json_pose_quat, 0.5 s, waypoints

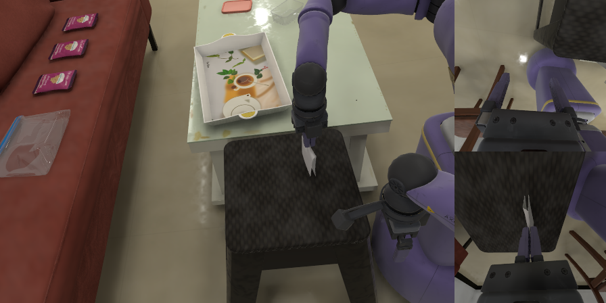R 417 -35 158, 0 0 -100, -99 -12 0, 2. L 313 226 174, 0 0 -100, 0 -100 0, 68. Camera 513 559 826, 10 -66 -74, -99 2 -16
{"right": {"position": [0.417, -0.035, 0.158], "rotation": [0.001, 0.748, -0.663, 0.000], "gripper": 0.002}, "left": {"position": [0.313, 0.226, 0.174], "rotation": [0.001, 1.000, 0.000, -0.002], "gripper": 0.068}}

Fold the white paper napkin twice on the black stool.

{"right": {"rotation": [0.001, 0.748, -0.664, 0.001], "gripper": 0.000}}
